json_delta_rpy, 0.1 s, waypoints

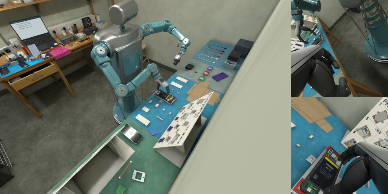R 479 -7 68, 1 0 -100, 100 -1 1, 74, tips 15 2 124, 21 91 125, 4 92 125. L 365 405 64, 0 0 -100, 0 100 0, 14, tips 17 -26 107, 17 -67 108, 7 -43 74. Base. Camera 877 -686 846, -45 51 -73, 77 64 -2

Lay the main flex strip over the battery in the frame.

{"right": {"position": {"x": -1.1, "y": -6.1, "z": 7.0}, "rotation": {"roll": -0.2, "pitch": -0.5, "yaw": 0.0}, "grip": 0.77, "thumb": {"thumb_x": 0.1, "thumb_y": 0.0, "thumb_z": 0.0}, "index": {"index_x": 0.0, "index_y": 0.2, "index_z": 0.0}, "middle": {"middle_x": 0.1, "middle_y": -0.4, "middle_z": 0.0}}, "left": {"grip": 0.16, "thumb": {"thumb_x": 0.0, "thumb_y": 0.1, "thumb_z": 0.0}, "index": {"index_x": 0.0, "index_y": -1.1, "index_z": -0.6}, "middle": {"middle_x": 0.0, "middle_y": 0.0, "middle_z": 0.1}}, "base": {"forward": 0.0, "left": 0.3, "turn_left": 0.0}}
